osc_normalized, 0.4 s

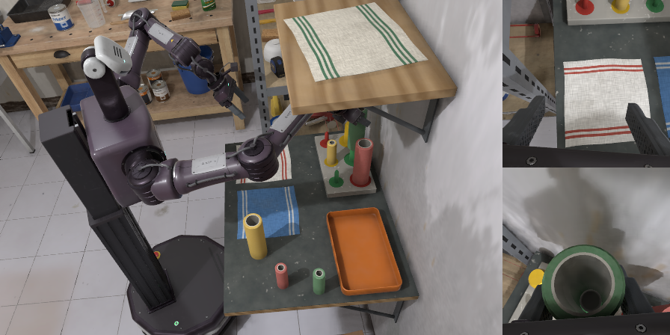R 783 -176 218, 67 6 -74, 9 -100 0, 54. L 463 84 224, 49 -28 -83, -50 -86 0, 85. Base. Camera 125 -1017 1114, 20 66 -72, 91 -40 -12

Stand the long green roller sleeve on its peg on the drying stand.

[0.001, -0.002, -0.067, 0.000, 0.000, 0.000, 0.13, 0.000, 0.000, 0.000, 0.000, 0.000, 0.000, -0.55, 0.000, 0.000, 0.000]
